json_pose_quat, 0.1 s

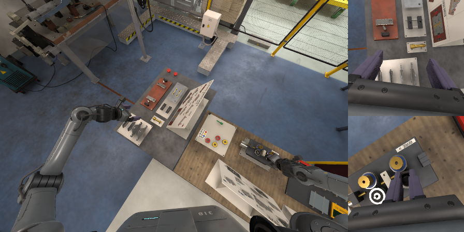R 182 -664 97, 24 -35 -90, -83 -56 0, 17. L 524 229 250, 37 -41 -83, -77 -64 -3, 94. Camera 216 -4 930, 36 -3 -93, -8 -100 0
{"right": {"position": [0.182, -0.664, 0.097], "rotation": [0.101, 0.862, -0.456, 0.194], "gripper": 0.017}, "left": {"position": [0.524, 0.229, 0.250], "rotation": [0.108, 0.865, -0.412, 0.266], "gripper": 0.094}}

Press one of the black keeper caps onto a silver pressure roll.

{"right": {"rotation": [0.102, 0.863, -0.456, 0.192], "gripper": 0.032}, "left": {"position": [0.524, 0.229, 0.249]}}
